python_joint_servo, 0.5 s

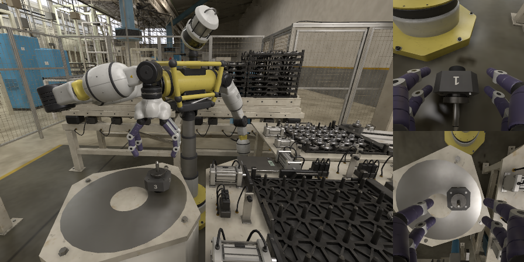R joints 78 75 -64 124 96 -104 -4, 515 -520 974, 0 0 -100, 61 79 0, 141, tips 29 -83 235, 29 83 235, -29 83 234, -29 -83 235. L joints -2 37 -71 39 -46 49 101, -3 457 78, -27 -64 -71, -92 40 -1, 158, tips 30 92 235, 29 -92 235, -29 -92 235, -29 91 234. Torso joints 593. Camera 1236 -818 1341, -76 55 -34, 59 81 0
right.servo_j([1.364, 1.303, -1.112, 2.156, 1.667, -1.816, -0.063])
right.gripper.move(0.141)
right.move_thumb(0.029, -0.083, 0.235)
right.move_index(0.029, 0.083, 0.235)
right.move_middle(-0.029, 0.083, 0.234)
right.move_ring(-0.029, -0.083, 0.235)
left.servo_j([-0.031, 0.650, -1.244, 0.673, -0.803, 0.857, 1.766])
left.gripper.move(0.158)
left.move_thumb(0.030, 0.092, 0.235)
left.move_index(0.029, -0.092, 0.235)
left.move_middle(-0.029, -0.092, 0.235)
left.move_ring(-0.029, 0.091, 0.234)
torso.move(0.593)

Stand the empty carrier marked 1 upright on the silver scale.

right.gripper.move(0.140)
right.move_index(0.029, 0.084, 0.234)
right.move_middle(-0.029, 0.084, 0.234)
right.move_ring(-0.029, -0.083, 0.234)
left.servo_j([-0.013, 0.618, -1.246, 0.605, -0.810, 0.865, 1.753])
left.move_index(0.029, -0.092, 0.234)
left.move_ring(-0.029, 0.092, 0.234)
